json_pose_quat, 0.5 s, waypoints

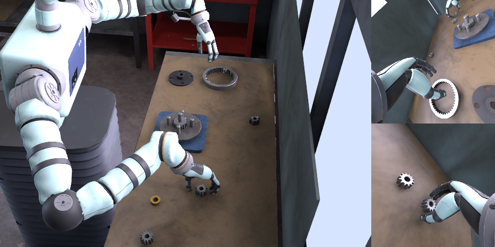R 490 -284 881, 0 0 -100, 100 0 0, 48, tips 13 9 105, 20 70 105, 5 70 105. L 492 231 991, 0 0 -100, -63 78 -1, 47, tips 13 -9 105, 20 -69 105, 5 -69 105. Camera 483 -1050 1822, -4 74 -67, 100 5 0
{"right": {"position": [0.490, -0.284, 0.881], "rotation": [0.001, -0.708, -0.706, -0.001], "gripper": 0.048, "thumb": [0.013, 0.009, 0.105], "index": [0.020, 0.070, 0.105], "middle": [0.005, 0.070, 0.105]}, "left": {"position": [0.492, 0.231, 0.991], "rotation": [0.001, -0.334, 0.943, -0.002], "gripper": 0.047, "thumb": [0.013, -0.009, 0.105], "index": [0.020, -0.069, 0.105], "middle": [0.005, -0.069, 0.105]}}

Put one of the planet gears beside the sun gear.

{"right": {"position": [0.491, -0.284, 0.880], "gripper": 0.032, "thumb": [0.013, 0.017, 0.105], "index": [0.020, 0.061, 0.105], "middle": [0.005, 0.061, 0.105]}, "left": {"gripper": 0.048, "thumb": [0.013, -0.008, 0.105], "index": [0.020, -0.071, 0.106]}}
